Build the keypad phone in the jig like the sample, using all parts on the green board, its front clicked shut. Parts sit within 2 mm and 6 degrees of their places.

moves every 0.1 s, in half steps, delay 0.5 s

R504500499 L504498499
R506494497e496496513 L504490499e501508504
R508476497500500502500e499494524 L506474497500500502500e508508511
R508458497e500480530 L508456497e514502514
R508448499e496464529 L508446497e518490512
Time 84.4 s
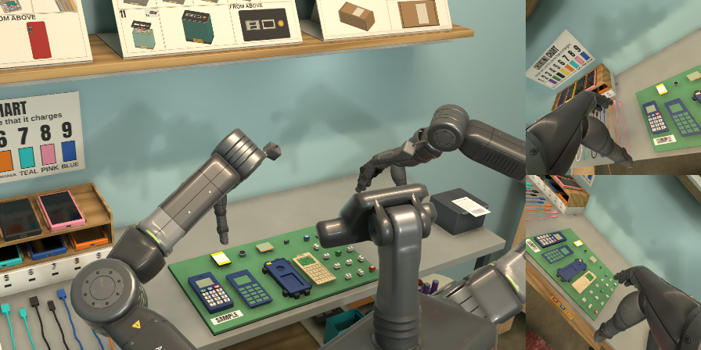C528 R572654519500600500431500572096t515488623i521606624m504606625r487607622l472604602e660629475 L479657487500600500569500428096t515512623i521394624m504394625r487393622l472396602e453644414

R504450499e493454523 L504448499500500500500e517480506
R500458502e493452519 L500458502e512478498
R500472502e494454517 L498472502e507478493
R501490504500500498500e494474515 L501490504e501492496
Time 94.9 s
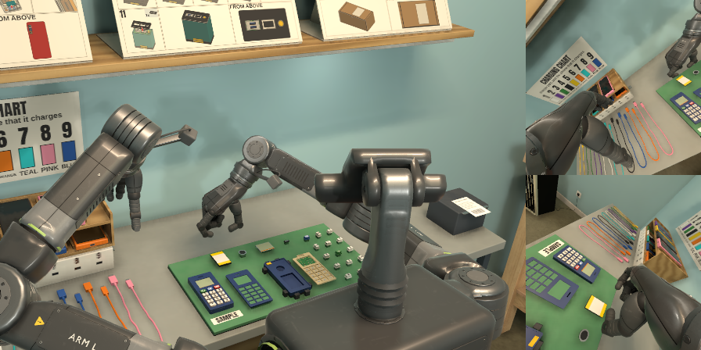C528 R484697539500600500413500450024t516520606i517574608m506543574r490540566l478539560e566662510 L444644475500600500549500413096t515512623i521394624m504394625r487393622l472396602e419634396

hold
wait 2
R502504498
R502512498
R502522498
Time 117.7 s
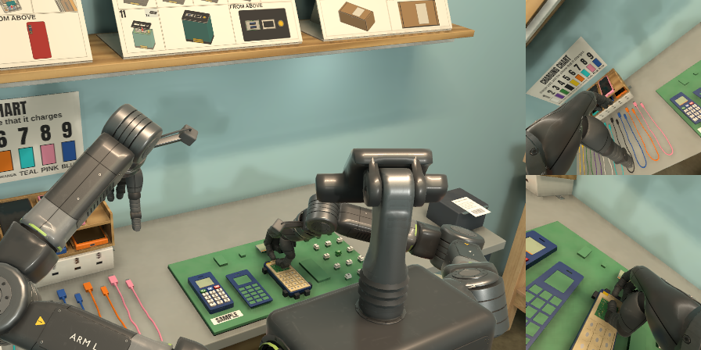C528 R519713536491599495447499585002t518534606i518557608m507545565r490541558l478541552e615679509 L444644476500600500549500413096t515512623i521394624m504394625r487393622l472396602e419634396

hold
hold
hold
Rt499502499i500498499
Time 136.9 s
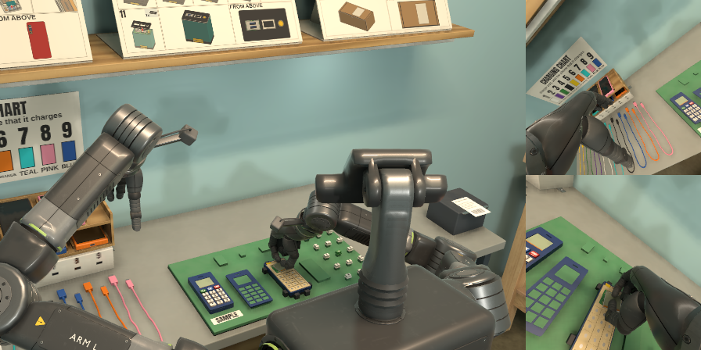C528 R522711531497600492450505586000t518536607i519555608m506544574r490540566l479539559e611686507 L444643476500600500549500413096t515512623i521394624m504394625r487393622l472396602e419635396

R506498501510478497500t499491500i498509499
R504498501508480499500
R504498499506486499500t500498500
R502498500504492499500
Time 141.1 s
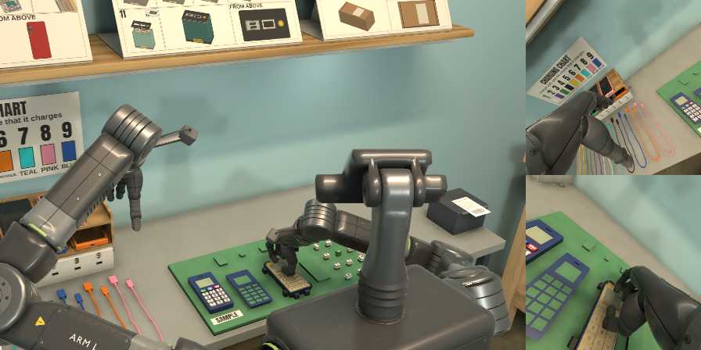C528 R521713531500600501450499587015t517525607i518567608m506544567r490541559l479541554e610688507 L444643476500600500549500413096t515512623i521394624m504394625r487393622l472396602e419635396

R502494500487498508500
R504496501489498506500
R502500500
R502500500
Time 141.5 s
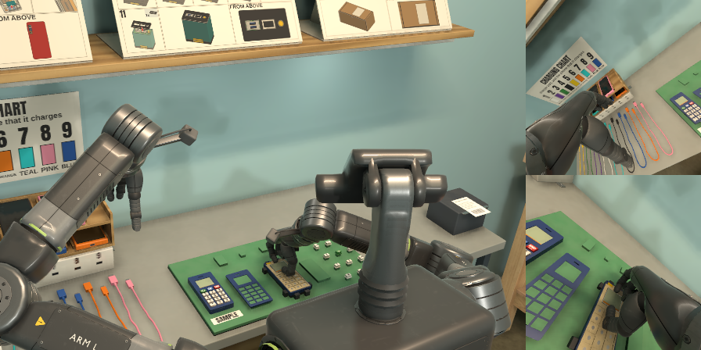C528 R521713531500600501450499587015t517525607i517567608m506544567r490542559l479541553e610688507 L444643475500600500549500413096t515512623i521394624m504394625r487393622l472396602e419635396

R502500500
R502498500502500502500
hold
R500498500502500502500
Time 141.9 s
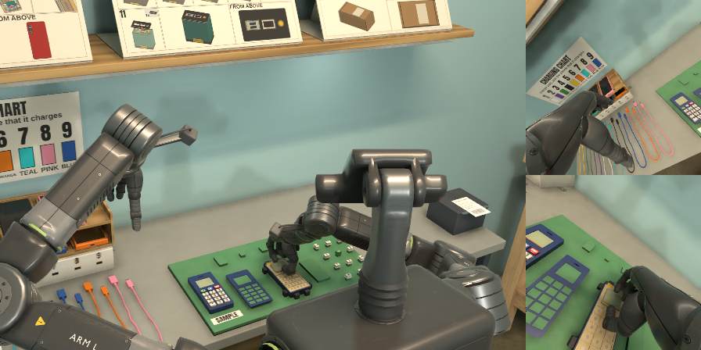C528 R521713531496600494449503586015t517525607i517567608m506544567r490542559l479541553e611688506 L444643476500600500549500413096t515512623i521394624m504394625r487393622l472396602e419635396

R500498500
hold
Rt500502499i500498500
Rt501501501i500500502m500500508r501498507l500498507
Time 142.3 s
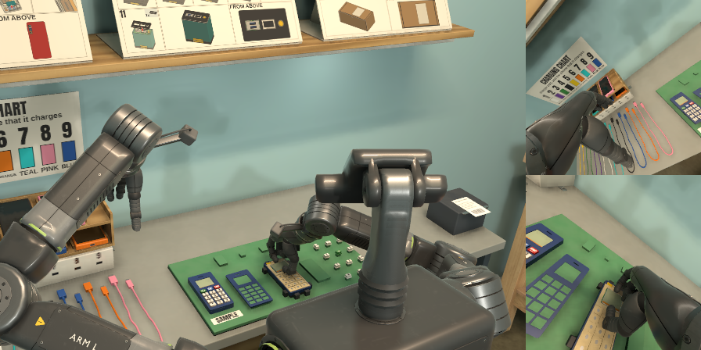C528 R521713531496600494449503586015t517525607i517567608m506544567r490542559l479541553e611688506 L444643475500600500549500413096t515512623i521394624m504394625r487393622l472396602e419635396

Rt500503501i500497502
Rt500504501i500496501r500499506
Rt500505500i500495500
Ri500495500
Rt500503500i500495500
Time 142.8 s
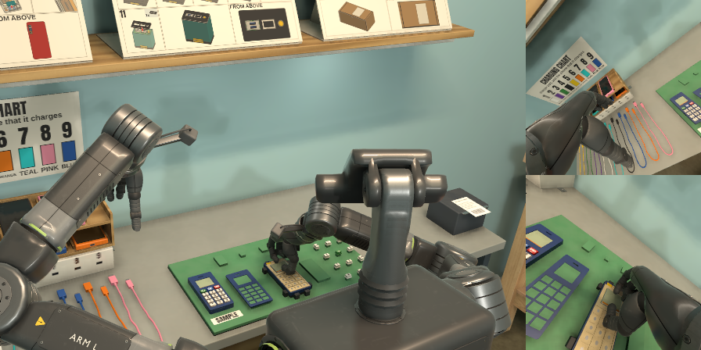C528 R521713531495600495449502586010t517528606i518563606m506544567r490542559l479541553e612688506 L444643476500600500549500413096t515512623i521394624m504394625r487393622l472396602e419635396

R502498498t500498500i499505500
R502488498
R502476502500498500500i499508500
R502468512502482500500i500503500
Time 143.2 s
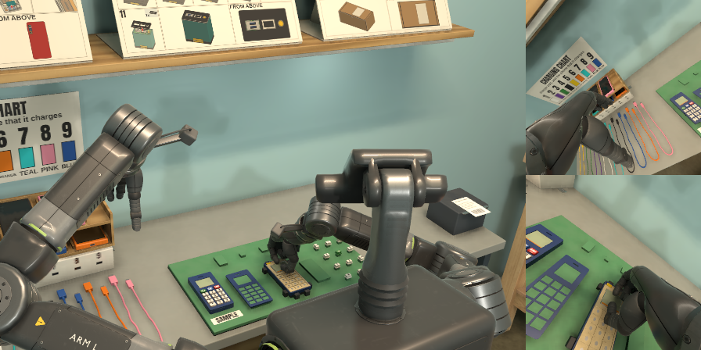C528 R521713531495600495449502586004t517532607i518559608m506544574r490540566l478539560e612688506 L444643475500600500549500413096t515512623i521394624m504394625r487393622l472396602e419635396

R505470523502464500500i500501500
R508476541502440500500i500499500
R512482555502422502500
R511490561504412501500
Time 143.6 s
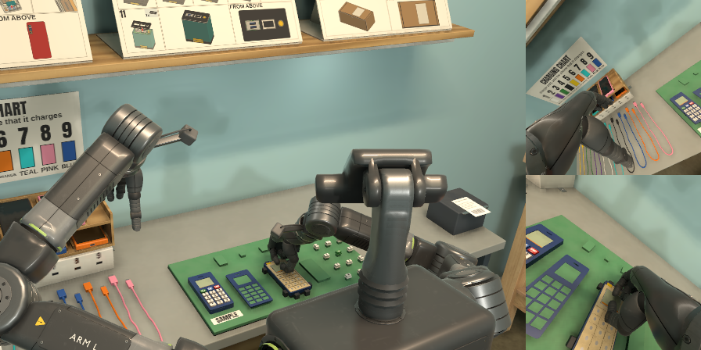C528 R521713531496600495449502586004t517533606i518560608m506544575r490540566l478539560e612688506 L444643476500600500549500413096t515512623i521394624m504394625r487393622l472396602e419635396

R511494563504410501500
R508498559504408501500
R510498559505410503500
R510502555507416503500
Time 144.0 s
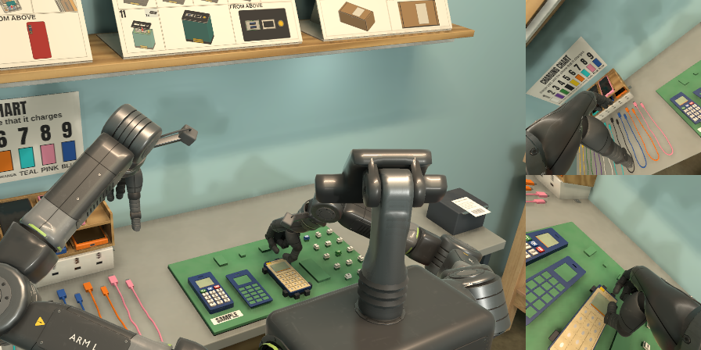C528 R522707536498600495430502571007t517532606i518563608m506544575r490540566l478539560e614684507 L444643475500600500549500413096t515512623i521394624m504394625r487393622l472396602e419635396

R509508551506422501500
R506520544506434499500
R505534534504448499500
R507536519502466500500
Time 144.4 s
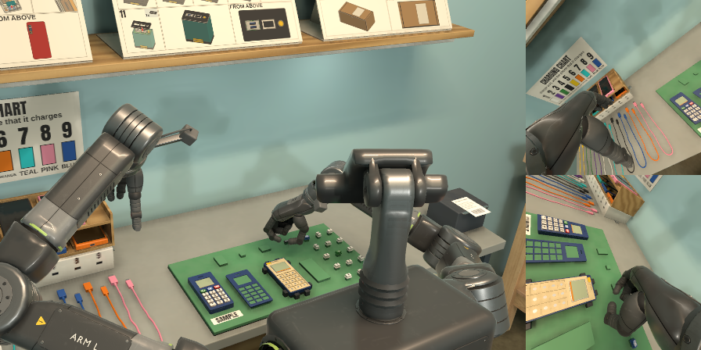C528 R524706549500600496401501517007t517532606i518563608m506544575r490540566l478539560e611680510 L444643476500600500549500413096t515512623i521394624m504394625r487393622l472396602e419635396

R505520507502484500500
hold
hold
hold
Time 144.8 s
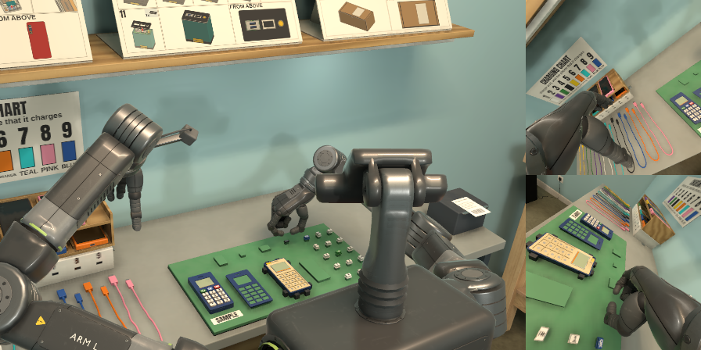C528 R525708559500600499407499464007t517532606i518563608m506544575r490540566l478539560e594674513 L444643476500600500549500413096t515512623i521394624m504394625r487393622l472396602e419634396

hold
R502506498
R502512498
R504512497
